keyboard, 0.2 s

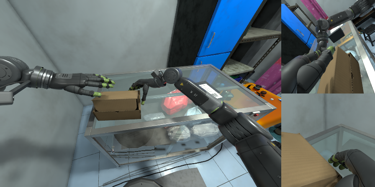R -34 372 370, -51 80 -32, -61 -7 79, 96, tips 15 -13 123, 21 105 124, 4 106 126, -13 107 122, -28 104 102. L -200 271 261, 26 96 11, -88 28 -37, 34, tips 67 -96 78, 26 -141 101, 4 -149 106, -17 -140 103, -38 -121 88. Base. Head 8 32. Camera 426, -2 69 72, 100 3 0

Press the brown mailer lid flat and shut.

L> x4 thumb -2 -1 1 middle 0 -3 -3 ring -1 -4 -4
